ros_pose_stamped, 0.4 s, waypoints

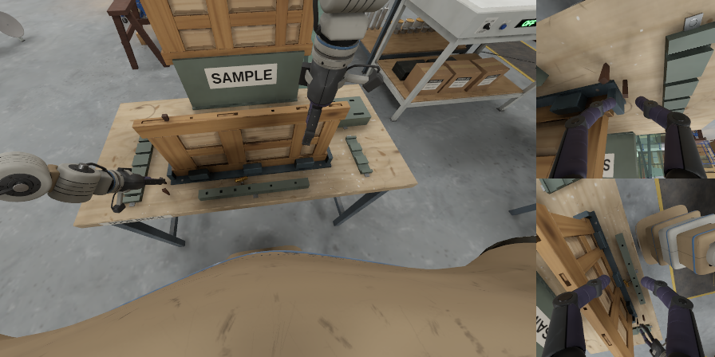R 379 -134 312, 1 3 -100, -93 37 0, 45, tips 0 -31 146, 0 30 146. L 444 341 68, 48 -13 -87, 25 97 0, 28, tips 0 22 146, 0 -22 147. Base. Camera 106 -7 608, 47 -7 -88, -13 -99 0
right_pose: {position: {x: 0.3787, y: -0.1344, z: 0.3124}, orientation: {x: -0.563, y: 0.826, z: 0.007, w: 0.013}}
right_gripper: {position: 0.0447}
right_thumb: {thumb_x: 0.0000, thumb_y: -0.0310, thumb_z: 0.1456}
right_index: {index_x: 0.0000, index_y: 0.0303, index_z: 0.1462}
left_pose: {position: {x: 0.4439, y: 0.3411, z: 0.0679}, orientation: {x: 0.122, y: 0.958, z: -0.034, w: 0.257}}
left_gripper: {position: 0.0279}
left_thumb: {thumb_x: 0.0000, thumb_y: 0.0225, thumb_z: 0.1463}
left_index: {index_x: 0.0000, index_y: -0.0220, index_z: 0.1468}
base: {forward: 0.0000, left: 0.0000, turn_left: 0.000}

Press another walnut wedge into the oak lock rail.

right_pose: {position: {x: 0.3793, y: -0.1352, z: 0.3122}, orientation: {x: -0.563, y: 0.827, z: 0.011, w: 0.014}}
right_gripper: {position: 0.0449}
right_thumb: {thumb_x: 0.0000, thumb_y: -0.0315, thumb_z: 0.1456}
right_index: {index_x: 0.0000, index_y: 0.0310, index_z: 0.1461}
left_pose: {position: {x: 0.4595, y: 0.3370, z: 0.0439}, orientation: {x: 0.124, y: 0.958, z: -0.036, w: 0.258}}
left_gripper: {position: 0.0210}
left_thumb: {thumb_x: 0.0000, thumb_y: 0.0165, thumb_z: 0.1463}
left_index: {index_x: 0.0000, index_y: -0.0160, index_z: 0.1468}
base: {forward: -0.0003, left: 0.0002, turn_left: 0.000}
